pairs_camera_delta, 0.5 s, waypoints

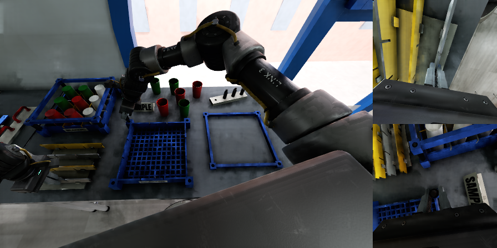R -279 -44 638, -50 52 70, -3 -81 58, 19. L -500 219 544, 0 58 82, 3 81 -58, 3. Base. Head -17 54. Camera 1451, 0 -58 -81

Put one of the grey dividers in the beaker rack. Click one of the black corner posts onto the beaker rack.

R: position x=+3 y=+9 z=+15 rotation rx=+0.0 ry=-0.6 rz=-0.1 grip=-19 | L: position x=+0 y=+0 z=+0 grip=-3 | base forward=+0 left=+0 turn_left=+0.0
